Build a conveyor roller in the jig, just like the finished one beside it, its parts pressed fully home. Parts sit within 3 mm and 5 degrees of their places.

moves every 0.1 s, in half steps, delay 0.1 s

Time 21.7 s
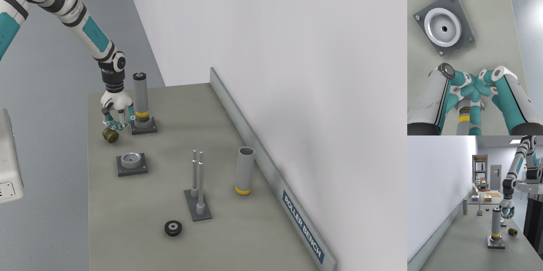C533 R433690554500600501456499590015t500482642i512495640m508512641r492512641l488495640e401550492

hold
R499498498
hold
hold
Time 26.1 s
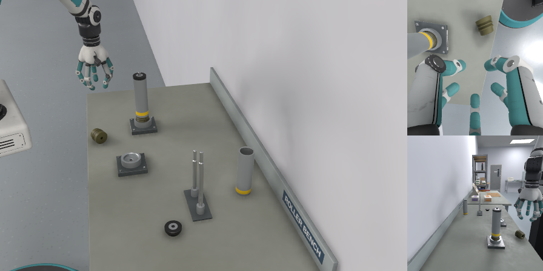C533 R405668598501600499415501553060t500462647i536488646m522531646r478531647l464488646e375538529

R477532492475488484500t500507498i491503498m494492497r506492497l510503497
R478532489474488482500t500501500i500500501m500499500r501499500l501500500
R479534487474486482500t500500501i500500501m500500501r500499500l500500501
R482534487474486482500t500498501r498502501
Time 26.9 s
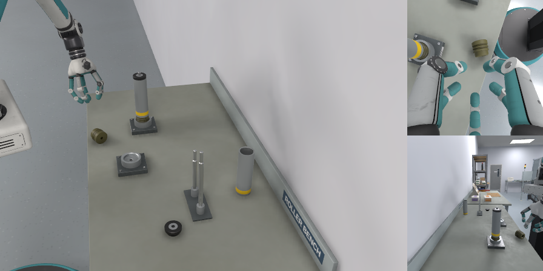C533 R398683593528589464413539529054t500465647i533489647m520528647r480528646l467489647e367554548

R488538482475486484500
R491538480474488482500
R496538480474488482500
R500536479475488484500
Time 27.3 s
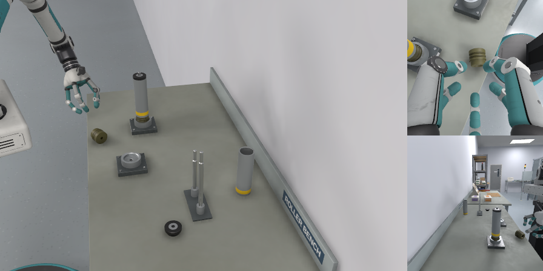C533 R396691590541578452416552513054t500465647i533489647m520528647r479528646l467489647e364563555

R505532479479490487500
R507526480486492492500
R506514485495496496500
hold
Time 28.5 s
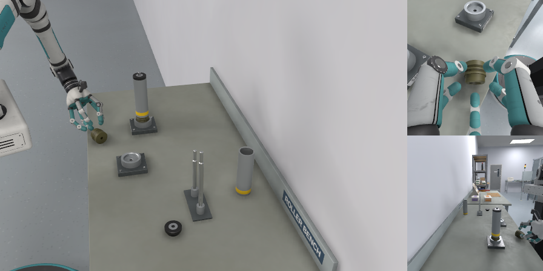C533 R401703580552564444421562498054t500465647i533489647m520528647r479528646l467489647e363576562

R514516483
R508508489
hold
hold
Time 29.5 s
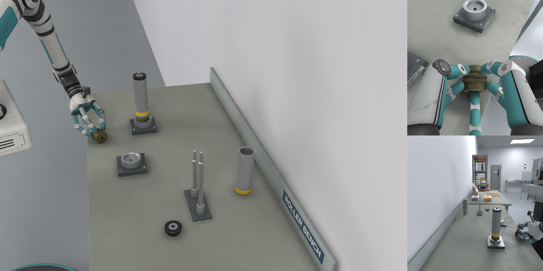C533 R404707578552564444421562498036t500475647i524492647m516521648r484522647l475491648e366578563

Rt500505500i494502500m499500499r503495500l500500499
Ri498501499m497498498r502497499l502502498
Rt500504497i493502495m492490494r504494495l513505494
Rt500511493i484505490m486482489r510487490l522508489
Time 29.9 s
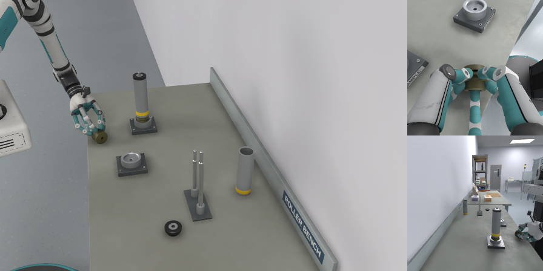C533 R404707578552564444421562498026t500481646i517494646m515519647r488516646l476491647e366578563

Rt500518489i476508483m480475481r515479483l531511481
Rt500520487i471510477m475470473r519475477l538515472
Rt500516489i471510476m474472472r519475476l539516470
Rt500511492i477507481m479481479r515479479l526516478
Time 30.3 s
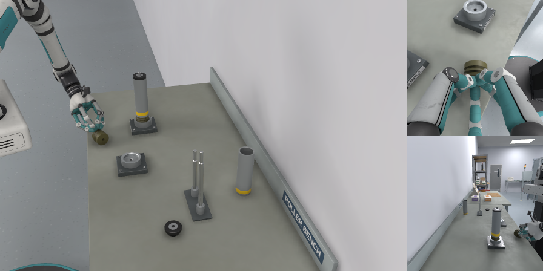C533 R404706578552564444421562498000t500495638i508498640m508508642r497505638l490494642e366577562

Rt500508495i479506484m486481482r511486487l523511481
R498496496t500507496m487481483r511487488l523510482
R496492502t500502499i486503491m491487490r507492494l516508489
R495486507502502499500t500492505i500499501m500499500r499503503l502503499
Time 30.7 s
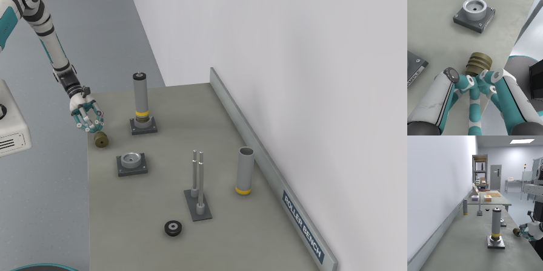C533 R404706578552564444421562498000t500495638i509499641m506509642r496505639l489494642e366577562

R497484506503508501500t500481508i513494505m508510504r490514507l488499504
R502486504504514503500t500478508i518493505m511514504r488518507l484498504
R507490501504518503500t500480505i518494504m511515503r488518505l483496503
R509492500504518503500t500486501i515495502m509513502r490514502l485495501
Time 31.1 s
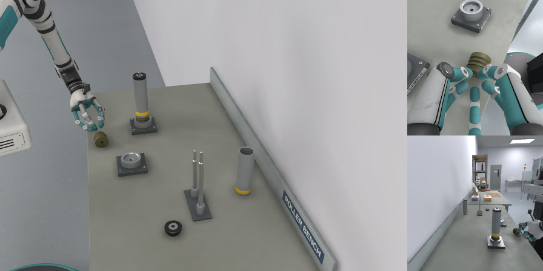C533 R404704579547566442421561505031t500475646i522493646m514519646r487518646l478493646e366576562

R509494495505520504500t500488500i513496501m508511501r492511501l487496500
R509496491506520503500t500490500i510497500m506509500r494509500l490497500
R508498489505518502500
R505500488504516503500r498503500
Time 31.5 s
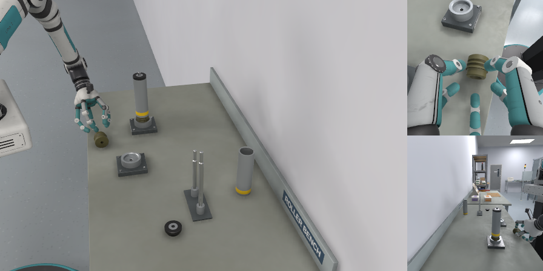C533 R405703578537569438421559519062t500461647i537488647m523531647r477531647l463488647e371575561

R505500488502514504500
R507498487501510502500
R506498485
R504500486
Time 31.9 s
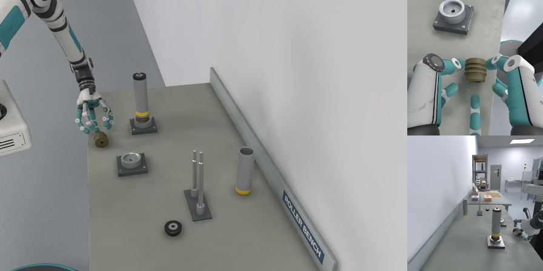C533 R407704576530570436422557527066t500459647i539488647m524533646r476533647l461488647e375575560

R502500492502500499500
hold
hold
R506498490500504500500
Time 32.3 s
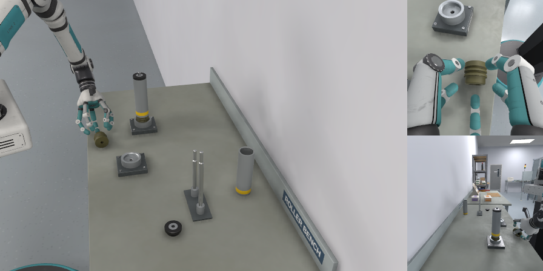C533 R407704575530571436423557527066t500459647i539488647m524533646r476533647l461488647e375575560

R510498481500508500500
R510498476500510500500
R508498477500508500500
R507498480
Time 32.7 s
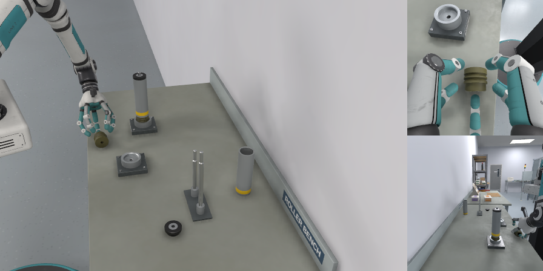C533 R409704571526571434424557532066t500459647i539488647m524533646r476533647l461488647e378574558

R504498482500502500500
R504498486
R503498489
R502496492503500501500
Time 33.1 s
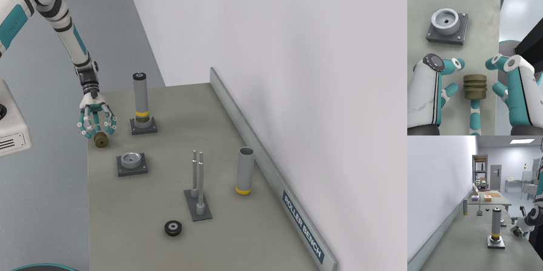C533 R410704568525571434425557532066t500459647i539488647m524533646r476533647l461488647e379573558

R501494493506500503500
R502490487511500503500
R504490486515500506500
R505490484516500507500
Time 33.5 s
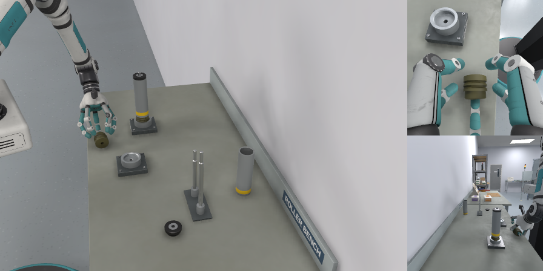C533 R410703567524575438424554535066t500459647i539488647m524533646r476533647l461488647e379569556

R506490483517500506500
R505490481517500506500
R505492481515500506500
R504494486512500505500
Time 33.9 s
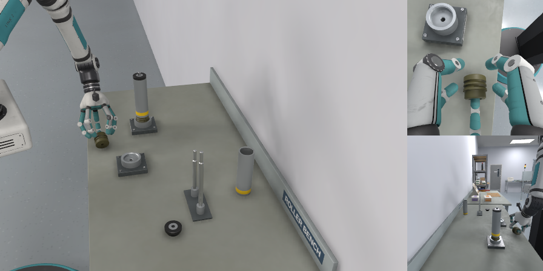C533 R412702564520583448421545542066t500459647i539488647m524533646r476533647l461488647e381561550

R503496489509500504500
R502496492505500502500
R500498496
hold
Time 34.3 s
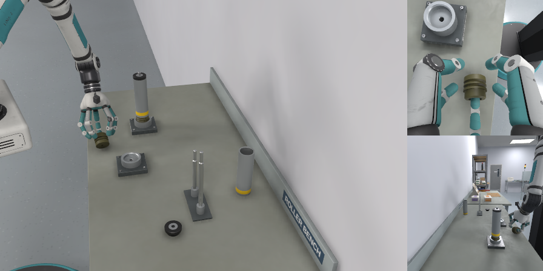C533 R412701562518586453420541544066t500459647i539488647m524533646r476533647l461488647e383557547

hold
R502498492505498502500
R504496486509498504500
R506496483513498507500
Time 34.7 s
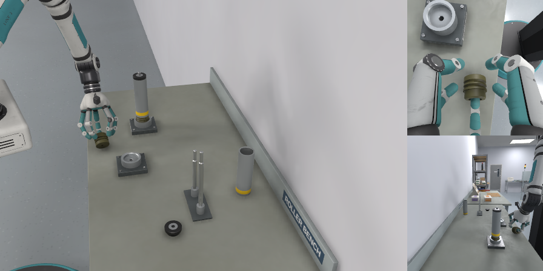C533 R413701561518588456419538544066t500459647i539488647m524533646r476533647l461488647e383556545

R507498480516498507500
R509498479519500505500
R508500477520500507500
R507502476518500508500
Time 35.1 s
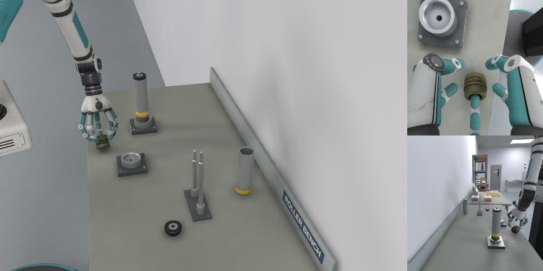C533 R414701558514593466417530548066t500459647i539488647m524533646r476533647l461488647e385552540

R508502477518500508500
R508504477520500507500
R508506477520500507500
R508508477518500508500r499501500
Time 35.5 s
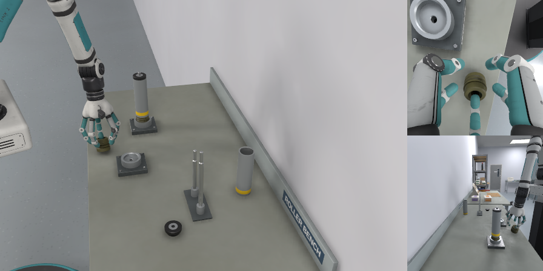C533 R416703553507598482416516551065t500459647i539488647m524533646r477532646l461488647e390547532

R507508480517500506500
R505510481516500507500
R505510484515500506500r498502501
R504508486512500505500r499501500
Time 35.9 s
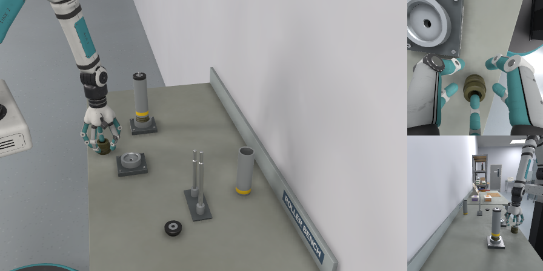C533 R417705550502600493415506553066t500459647i539488647m524533646r476533646l461488647e394546529

R503504489509500504500r500501500
R501502490505500502500
R502500492504500500500
R501496497503500501500
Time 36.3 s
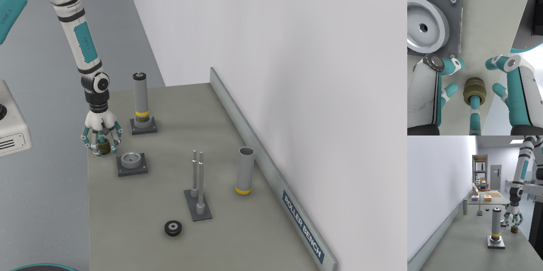C533 R418706549500600499415501553067t500459647i539488647m524533646r476534647l461488647e397546526

R500490500r500499500
R497480504
R492472511
R488472523
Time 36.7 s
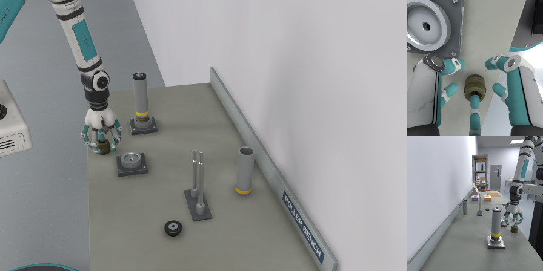C533 R417703550500600500415500553066t500459647i539488647m524533646r476533647l461488647e396545525

R484478534t500502500i498500500m499499500r501499500l502501500
R485484536t500503499i496501499m498497499r502497499l504501499
R489490529t500511496i485505495m491488495r509488495l515505495
R493496513t500501500i499500500m499498500r501499500l501500500
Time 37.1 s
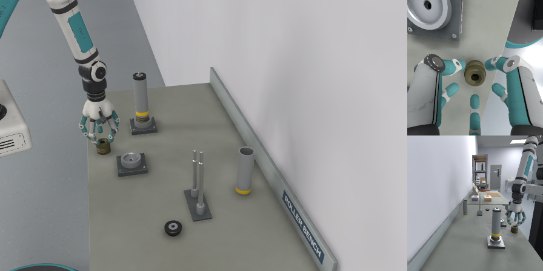C533 R414699557500600500415500553061t500461646i536488646m523531646r477531646l464488646e391542526

Rt500505499i493502498m496494499r504495499l507502498
R499498498t500496502i506498502m504505502r497505502l494498502
hold
Rm503504502r497504502
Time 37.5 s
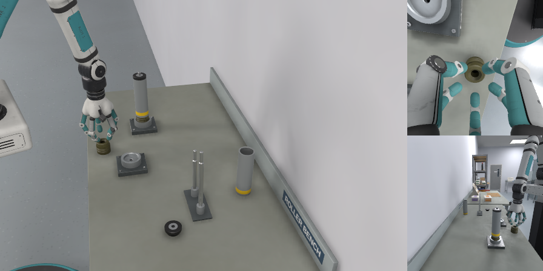C533 R414699558500600500415500553056t500464646i533489646m521529646r479529646l467489646e390543526

Rl497499501
R499506498t500497500i503499500m502502500r498502500l497499500
R500520500m501502500l497499500
R500532500r499501500
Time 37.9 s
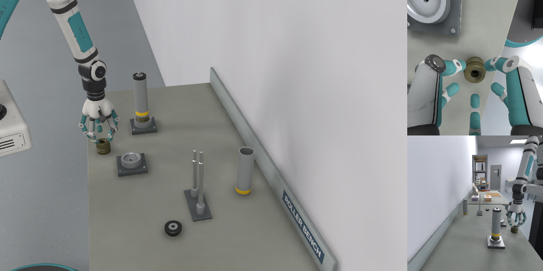C533 R414701558500600500415500553063t500460646i537488646m523532646r477532646l463488646e391544528

R499538498
R498538496
R499534498
R499522498
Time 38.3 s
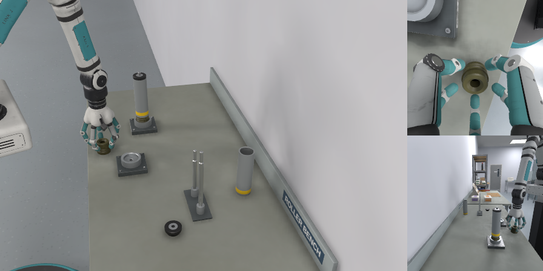C533 R414710559500600500415500553064t500460646i538488646m523532647r476532647l462488646e395550533

hold
R501500497
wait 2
Rt500503500i498501500m498497500r502497500l503501500
R498498496t500507500i494502500m496494500r504494500l506502500
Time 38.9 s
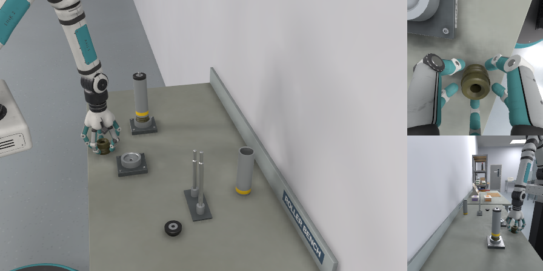C533 R414711559500600500415500553064t500460646i538488646m523532647r476532647l462488646e396551534

Rt500510500i491503500m494492500r506492500l509503500
Rt500511500i490503500m494491500r506492500l510503500
Rt500505500i496501500m497496500r503496500l504501500
Rt500499500i496501501m500500499r501500500l499500500
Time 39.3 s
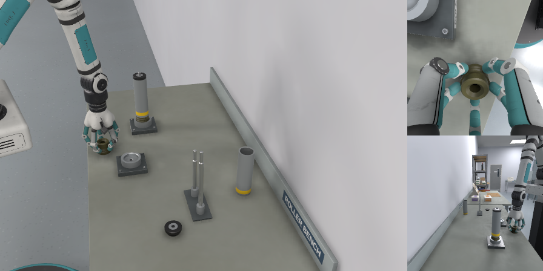C533 R414711558500600500415500553047t500469647i530490646m518526647r481525647l469490647e396551534

Rt500506497i493503497m494492496r506492496l509503496
Rt500518492i478507489m485479488r515479488l524508489
Rt500527485i467511478m478470478r522470477l535511478
Rt500528484i465512475m477468475r523468474l537512476
R499490498t500528484i465512476l537511476
R499478498r522469475l536510476
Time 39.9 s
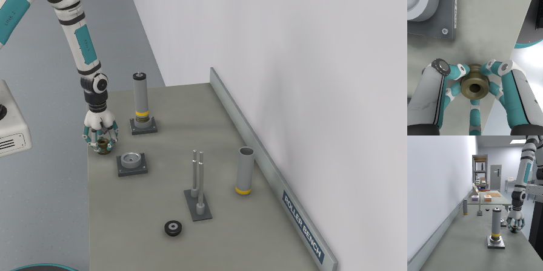C533 R414711558500600500415500553042t500471646i527490646m517524646r483524646l471492646e396551534

R506460494
R517442486i466513477
R535436472
R554444457
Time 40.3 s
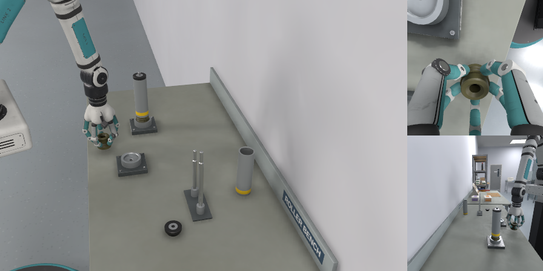C533 R417701557500600500415500553042t500471646i527491646m516524646r483524646l471492646e393543525

R568452449m479468476l537509477
R574456448
R574460448500500500500
R571464447
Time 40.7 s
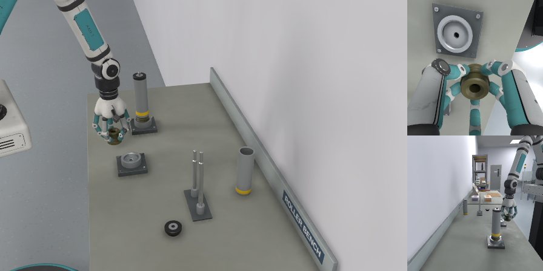C533 R431691546500600500415500553042t500471646i527491646m517524646r483523646l471492646e396538513

R560478455
R541498471
R520510482
R507506492
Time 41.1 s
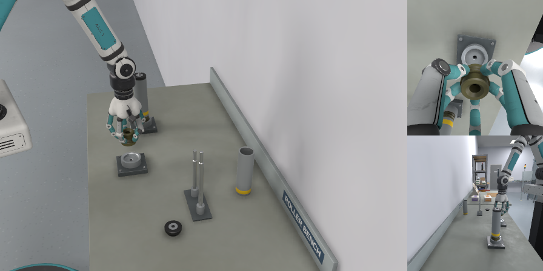C533 R443689538499600500415499553042t500471646i527491646m517524646r483523646l472492646e400539509

hold
R499498498
hold
Ri466514477l537508477
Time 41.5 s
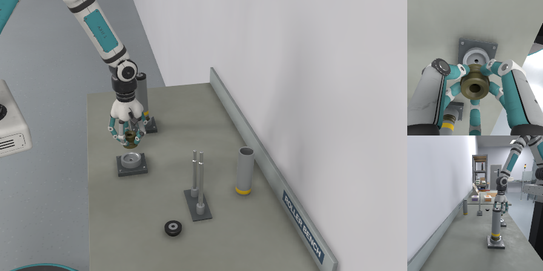C533 R443689538500600500415500553042t500471646i527491646m517524646r483523646l471492646e400539509

R499500498
R499514494
R498530492
R498542492
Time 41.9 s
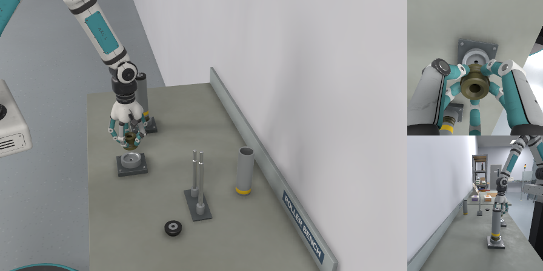C533 R443693537500600500415500553042t500471646i527491646m516524646r483523646l472491646e402541510

R496544493
R497536495
R498524496
R499518498
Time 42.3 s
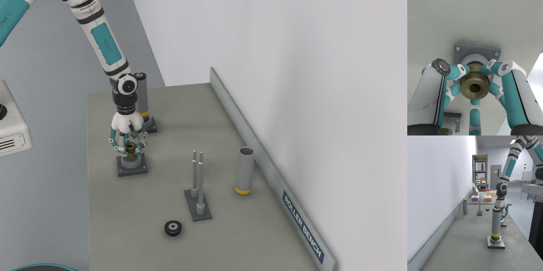C533 R443701536500600500415500553042t500471646i527491646m516524646r483523646l472491646e407546513

R499514498
R499512498
R501510497
R501506497
